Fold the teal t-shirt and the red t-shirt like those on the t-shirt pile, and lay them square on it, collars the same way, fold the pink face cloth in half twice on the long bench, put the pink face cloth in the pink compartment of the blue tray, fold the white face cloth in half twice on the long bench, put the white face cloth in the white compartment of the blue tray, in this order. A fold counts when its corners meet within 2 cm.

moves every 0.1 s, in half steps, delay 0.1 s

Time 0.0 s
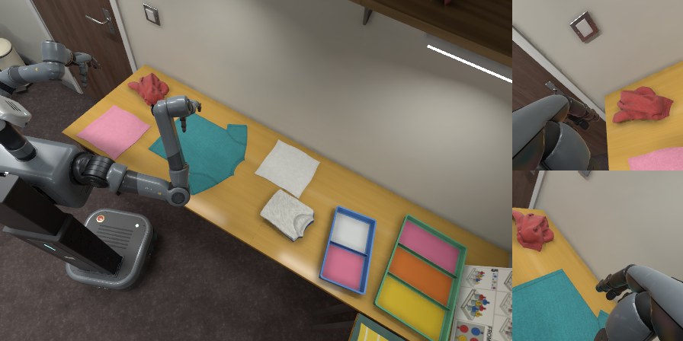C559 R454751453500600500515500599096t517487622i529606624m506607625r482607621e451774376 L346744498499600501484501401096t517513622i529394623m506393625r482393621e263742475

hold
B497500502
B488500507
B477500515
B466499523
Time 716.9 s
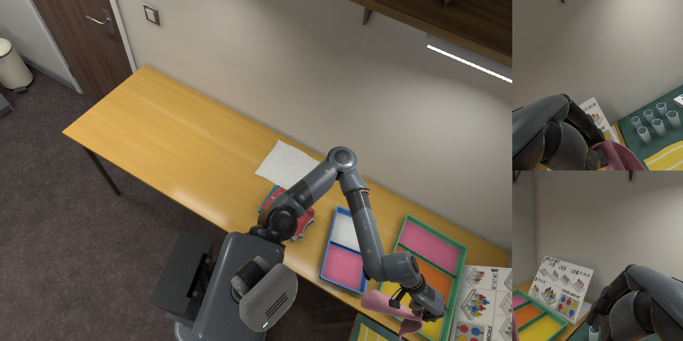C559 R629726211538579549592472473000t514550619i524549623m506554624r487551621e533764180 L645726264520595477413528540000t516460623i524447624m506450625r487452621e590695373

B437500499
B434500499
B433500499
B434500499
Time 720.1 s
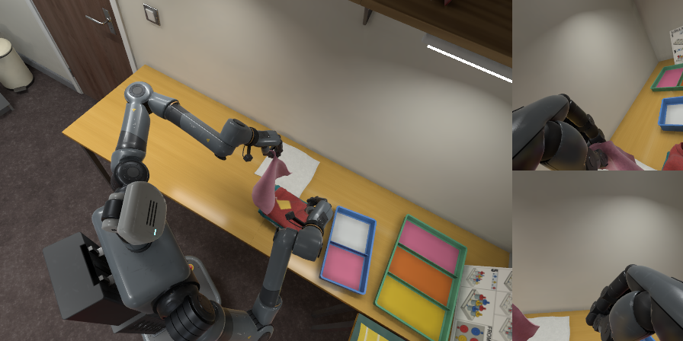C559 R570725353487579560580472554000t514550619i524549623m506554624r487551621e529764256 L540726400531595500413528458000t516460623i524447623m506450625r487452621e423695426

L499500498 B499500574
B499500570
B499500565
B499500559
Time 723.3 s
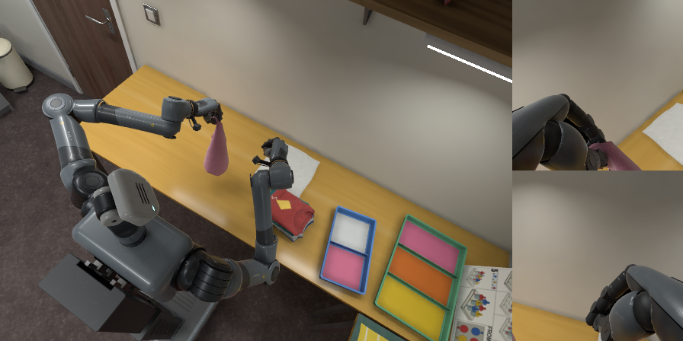C559 R534725403463579549550472582000t514550619i524549623m506554624r487551621e537764301 L486726433528595513438528426000t516460622i524448623m506450625r487452621e366696406

hold
hold
hold
hold
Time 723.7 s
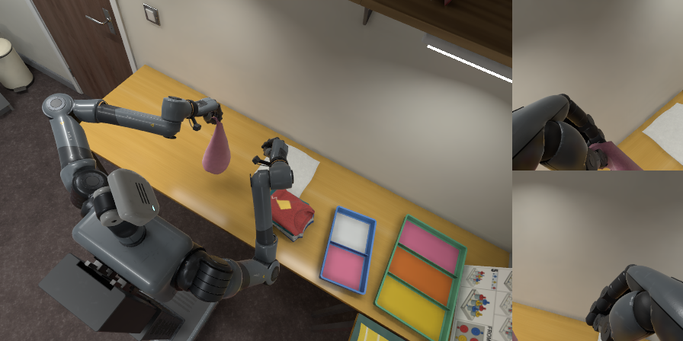C559 R534725403463579549550472582000t514550619i524549623m506554624r487551621e537764301 L486726433528595513438528426000t516460622i524448623m506450625r487452621e366696406

hold
hold
hold
hold
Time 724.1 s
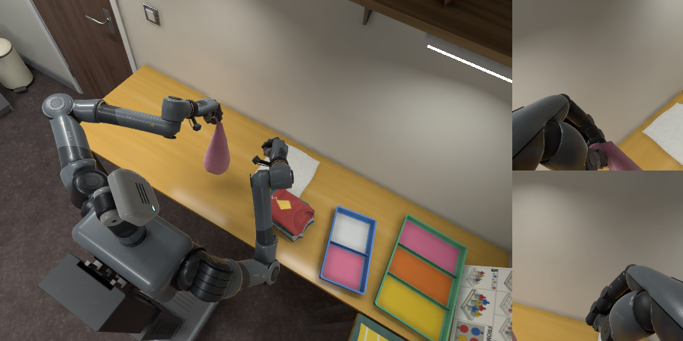C559 R534725403463579549550472582000t514550619i524549623m506554624r487551621e537764301 L486726433528595513438528426000t516460622i524448623m506450625r487452621e366696406

hold
hold
hold
hold
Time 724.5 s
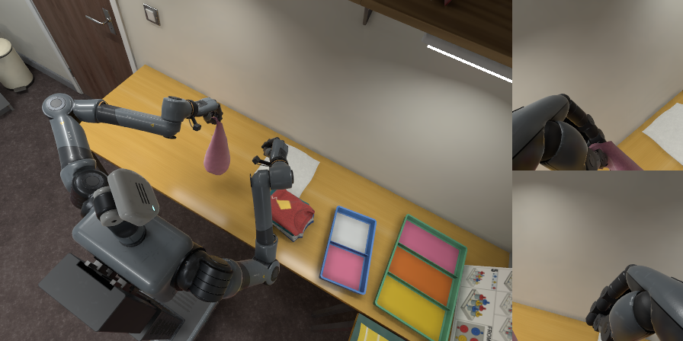C559 R534725403463579549550472582000t514550619i524549623m506554624r487551621e537764301 L486726433528595513438528426000t516460622i524448623m506450625r487452621e366696406

hold
hold
hold
hold
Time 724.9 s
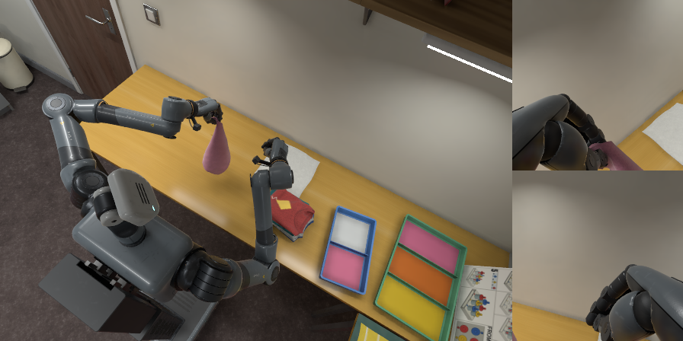C559 R534725403463579549550472582000t514550619i524549623m506554624r487551621e537764301 L486726433528595513438528426000t516460622i524448623m506450625r487452621e366696406

hold
hold
hold
hold
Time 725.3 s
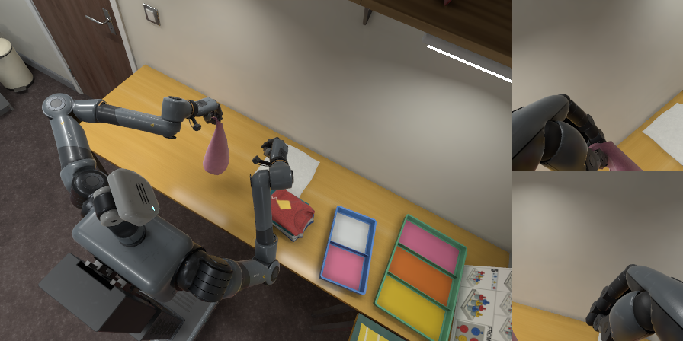C559 R534725403463579549550472582000t514550619i524549623m506554624r487551621e537764301 L486726433528595513438528426000t516460622i524448623m506450625r487452621e366696406

hold
hold
hold
hold
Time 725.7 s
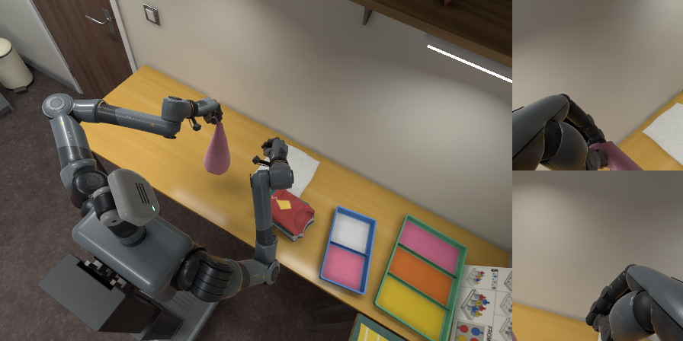C559 R534725403463579549550472582000t514550619i524549623m506554624r487551621e537764301 L486726433528595513438528426000t516460622i524448623m506450625r487452621e366696406

hold
hold
hold
hold
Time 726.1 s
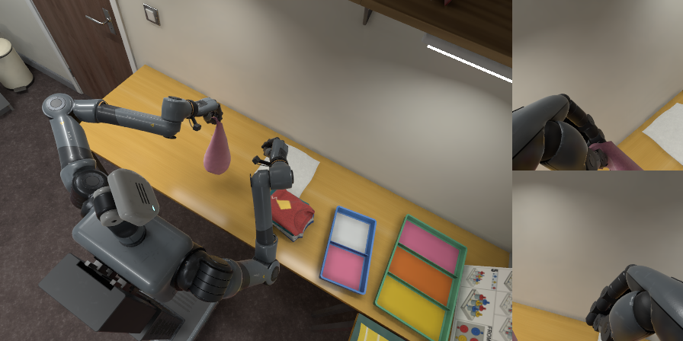C559 R534725403463579549550472582000t514550619i524549623m506554624r487551621e537764301 L486726433528595513438528426000t516460622i524448623m506450625r487452621e366696406

hold
hold
hold
hold
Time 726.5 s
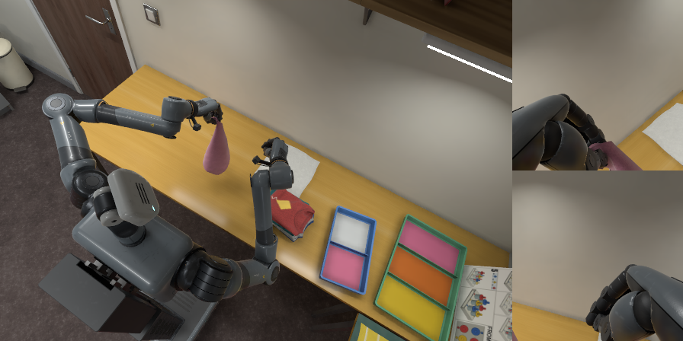C559 R534725403463579549550472582000t514550619i524549623m506554624r487551621e537764301 L486726433528595513438528426000t516460622i524448623m506450625r487452621e366696406

hold
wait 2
R500502500500498500500t506519490i499488494m500490496
R502504499501496502500t507521488i499487493m500490495 L499498498500502500500
R504508499502494506500t505514493i499491495m500493496r500501500 L501496497500506500500
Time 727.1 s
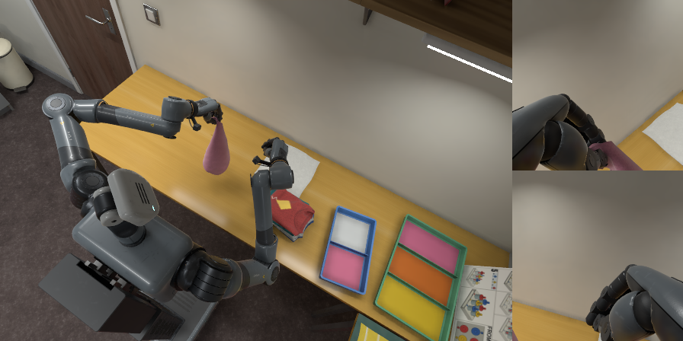C559 R534726403463579549549472583000t514550620i524549623m506554624r487551621e537764301 L486726433528595513438528427000t516460622i524448623m506450625r487452621e366696406

R504510499501490508500t504499501i500500499m500498499r500504500 L501496497500510500500
R506514500501488508500t503486503i501508501m500504500r499507500 L501496497501512502500
R507516502501486508500t503487504i501506502m500502501r500505500 L499496498501514502500
R507518502502484510500t502484503i501509501m500506500r499506500 L501494497501518502500
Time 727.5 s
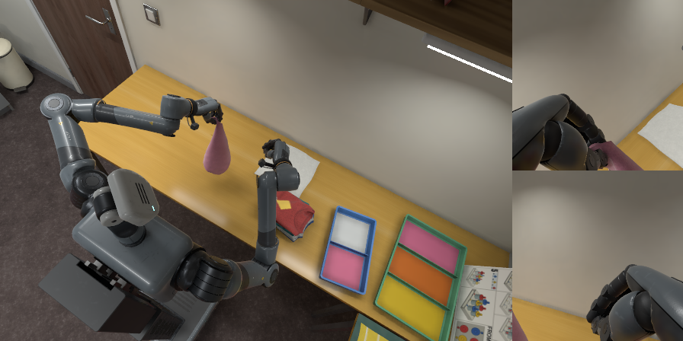C559 R535728403455576547544474586000t515546621i524554623m506556624r487556621e536765300 L487725432528595511432528432000t516460622i524447623m506450625r487452621e365695406

R509518501500482513500t501492502i500504501m500503500r500503500 L501494496501520502500
R509522501501480515500t500493500i501506500m500506500r499506500 L501492496503522501500
R511524502502482516500t500497500i500502500m500502500r500502500 L501490496503522501500
R510528503500482517500t500494500i501506500m500506500r499506500 L502490495501524502500
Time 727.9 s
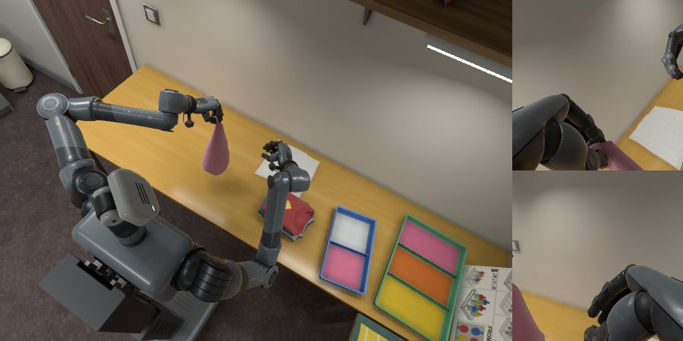C559 R536732403442571540534477591013t517532623i525562625m506562625r486562621e535766299 L487724431528596508422528443000t516460622i524447623m506450625r487452621e363694405

R510530505499482515500t500498500i500502500m500502500r500502500 L503490497501526502500
R510530505499482515500t500494500i501506500m500506500r499506500 L503490497503528501500
R508530505497484516500t500497500i500502500m500502500r500502500 L502490495503530501500
R508528505497486516500t500494500i501506500m500506500r500505500 L502490493501530502500
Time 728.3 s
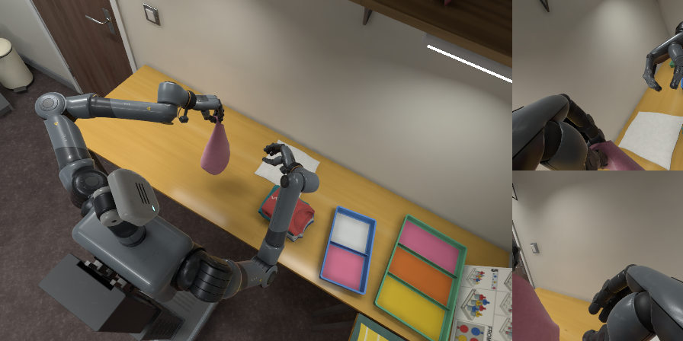C559 R537739404429563531524481595023t517527623i525566625m506567625r486567621e535766300 L487722430528596504412527460000t516460622i524447623m506450625r487452621e363692404

R507528506497488516500t500498500i500502500m500502500r500502500 L502488493503530501500
R504528505499492515500t500495500i500505500m500505500r500505500 L502490495503530503500
R504526505498494513500t500498500i500502500m500502500r500502500 L503490497503530503500
R504526505497496514500t500496500i500504500m500504500r500504500 L502490495503532501500
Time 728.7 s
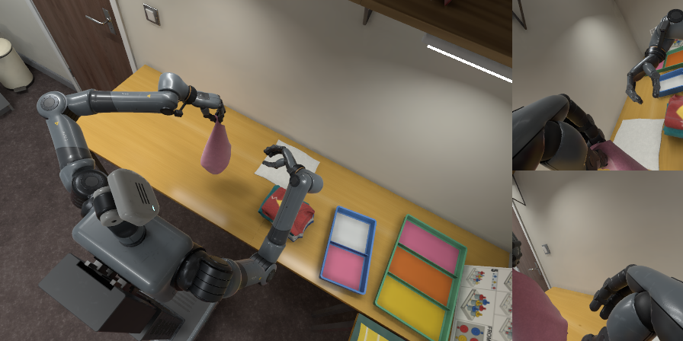C559 R538744405420554524519485597032t517523623i526571625m506571625r485571621e534766302 L488719429527596500405526481000t516460622i524447623m506450625r487452621e364692405

R500528506497498514500i500502500m500502500 L502490495503532501500e516500509
R496532508497500516500t500496500i500503500m500503500r500503500 L502490495503530501500
R494532507497500516500 L502488495503530501500
R493534509497498516500t500497500i500502500m500502500r500502500 L502490495503528501500
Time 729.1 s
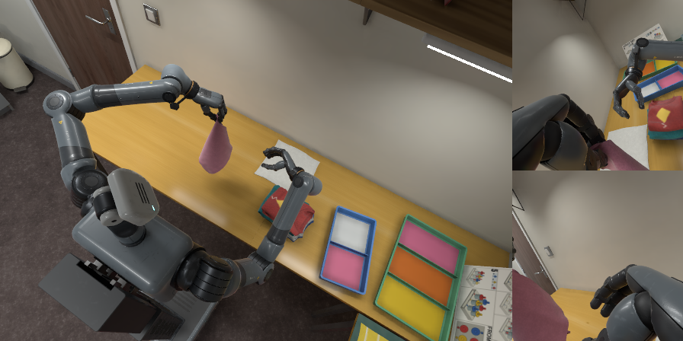C559 R538750407414545521519489598039t517519623i526574625m506574625r485575621e532767303 L488717427526597495403526504000t516460622i524447623m506450625r487452621e368692407

R491536512497498516500i500502500m500502500r500502500 L502492495502528499500
R488534515498498518500t500498500i500502500m500502500r500502500 L503492497502526499500
R488534515498500518500t500498500i500502500m500502500r500502500 L501494497503524501500
R488534515497500516500t500498500i500502500m500502500r500502500 L501494496503522501500
